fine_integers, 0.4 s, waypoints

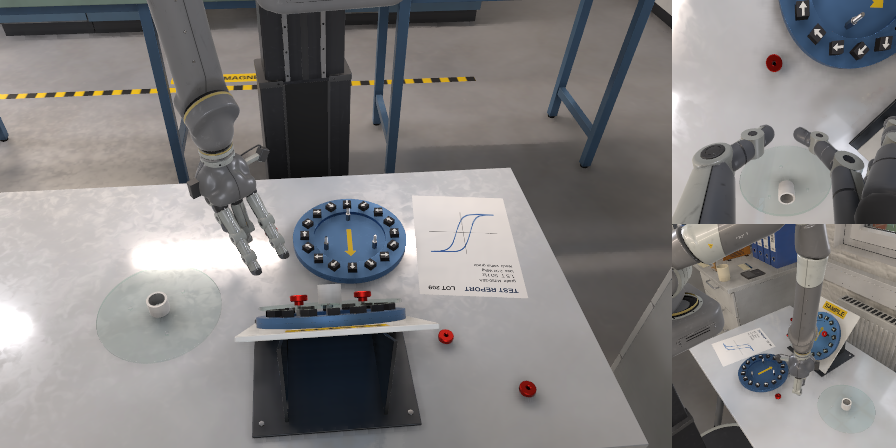R 352 -212 828, 1 4 -100, 88 47 3, 25, tips 0 -25 175, 30 125 157, 0 23 178, -30 125 157. Base. Camera 1176 -184 1600, -71 15 -69, 20 98 1
35213,-21192,82771,-16153,-26775,-590,2511,0,-2526,17530,3034,12475,15682,0,2316,17822,-3034,12498,15670,0,0,0

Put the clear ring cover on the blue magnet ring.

39976,-29761,83372,-21991,-22350,-246,2515,0,-2523,17541,3034,12484,15672,0,2328,17817,-3034,12567,15659,5,1,3
